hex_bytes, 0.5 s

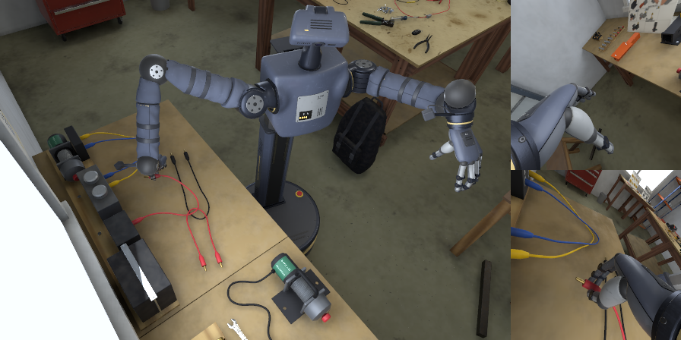R -343 1163 867, -2 100 0, -8 -1 100, 11, tips 15 31 124, 23 57 126, 7 58 125, -10 43 56, -22 41 51. L 577 787 626, 0 100 0, -36 0 93, 96, tips 15 12 123, 21 -106 124, 4 -106 125, -13 -107 122, -28 -104 102. Base. Camera 1248, 4 79 61, 100 -5 0

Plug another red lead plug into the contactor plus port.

91A6678CD8047C53F4FFF800800800800800800800800800800800800800800800800800800800800800000800800800800800800800800800800800800800800800800800800
